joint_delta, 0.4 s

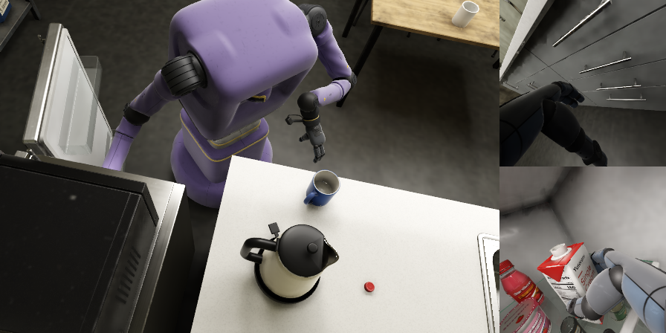R joints -17 21 46 68 32 6 83, 239 -747 580, 87 -25 -42, -28 -96 0, 49, tips 17 12 106, 26 77 107, 7 77 107. L joints 47 30 -65 134 9 -105 70, 428 101 726, 0 0 -100, -100 0 0, 83, tips 17 11 104, 26 -92 107, 7 -92 107. Torso joints 188. Camera 812 -587 1919, -33 33 -88, 57 82 10

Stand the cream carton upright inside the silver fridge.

R504502498492499503499485t503527494i500480497m500489499 L500500500499500500500500
